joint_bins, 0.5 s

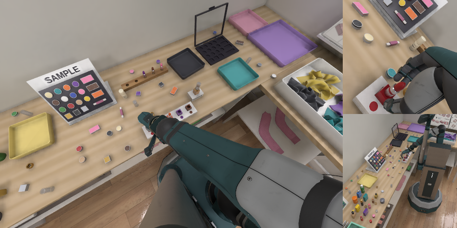R joints -98 -4 141 5 3, -13 398 66, -3 2 -100, -10 99 3, 35, tips 15 22 124, 21 72 125, 4 72 125. Torso joints 480. Base. Head 52 69. Camera -25 217 606, 23 28 -93, 78 -62 0

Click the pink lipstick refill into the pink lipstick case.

129 116 122 146 127 76 129 129 128 128 128 128 128 128 128 128 128 128 128 128 128
